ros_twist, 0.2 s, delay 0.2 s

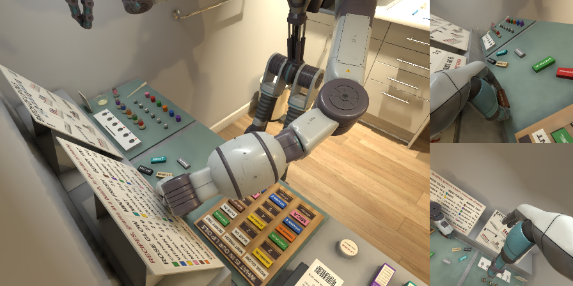R 696 -121 547, 0 0 -100, 100 0 0, 119, tips 21 -13 152, 30 130 154, 6 130 155. L 794 146 31, 0 0 -100, 7 100 0, 34, tips 21 -20 154, 21 -96 155, 9 -54 92. Camera 1001 578 782, -47 -52 -71, -71 70 -4

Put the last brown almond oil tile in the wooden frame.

right_twist: {linear: {x: 0.000, y: 0.000, z: 0.000}, angular: {x: 0.00, y: 0.00, z: 0.00}}
right_gripper: {position: 0.119}
right_thumb: {thumb_x: 0.000, thumb_y: 0.000, thumb_z: 0.000}
right_index: {index_x: 0.000, index_y: 0.000, index_z: 0.000}
right_middle: {middle_x: 0.000, middle_y: 0.000, middle_z: 0.000}
left_twist: {linear: {x: -0.001, y: 0.007, z: 0.098}, angular: {x: 0.00, y: 0.00, z: 0.09}}
left_gripper: {position: 0.018}
left_thumb: {thumb_x: 0.000, thumb_y: -0.017, thumb_z: -0.002}
left_index: {index_x: 0.001, index_y: 0.017, index_z: -0.001}
left_middle: {middle_x: 0.000, middle_y: -0.004, middle_z: -0.013}
